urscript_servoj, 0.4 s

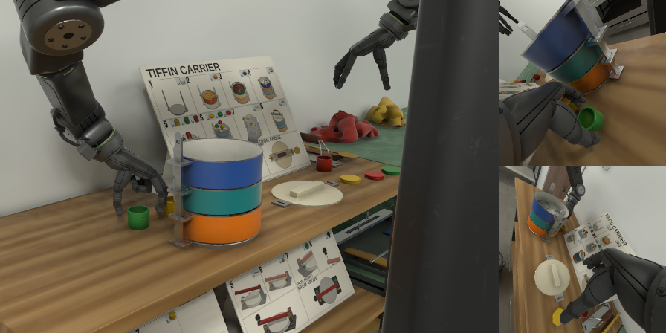R joints 45 44 -53 92 83 -64 -42, 517 -155 242, 0 0 -100, 28 96 0, 81, tips 13 -10 103, 18 89 104, 3 89 105, -11 90 102, -24 88 86. L joints 33 48 -66 58 114 -55 -105, 426 315 35, 0 0 -100, -6 100 0, 58, tips 13 -4 105, 20 -75 105, 5 -75 105, -9 -34 55, -18 -32 50. Torso joints 937. Base. Camera -537 379 414, 92 -26 -29, -26 -96 3
servoj([0.7802, 0.7669, -0.9246, 1.6056, 1.4441, -1.1097, -0.7318]) # right
rq_move(0) # right
set_thumb([0.013, -0.010, 0.103]) # right
set_index([0.018, 0.089, 0.104]) # right
set_middle([0.003, 0.089, 0.105]) # right
set_ring([-0.011, 0.090, 0.102]) # right
set_little([-0.024, 0.088, 0.086]) # right
servoj([0.5701, 0.8384, -1.1469, 1.0158, 1.9981, -0.9549, -1.8394]) # left
rq_move(71) # left
set_thumb([0.013, -0.004, 0.105]) # left
set_index([0.020, -0.075, 0.105]) # left
set_middle([0.005, -0.075, 0.105]) # left
set_ring([-0.009, -0.034, 0.055]) # left
set_little([-0.018, -0.032, 0.050]) # left
set_torso([0.937])
set_base([0.000, 0.000, 0.0000])

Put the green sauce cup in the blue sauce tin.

servoj([0.5681, 0.8307, -1.1451, 1.0021, 1.9965, -0.9536, -1.8477]) # left
rq_move(89) # left
set_thumb([0.013, -0.009, 0.105]) # left
set_index([0.020, -0.071, 0.105]) # left
set_middle([0.005, -0.070, 0.105]) # left
set_little([-0.017, -0.032, 0.049]) # left
set_base([0.000, 0.000, -0.0002])
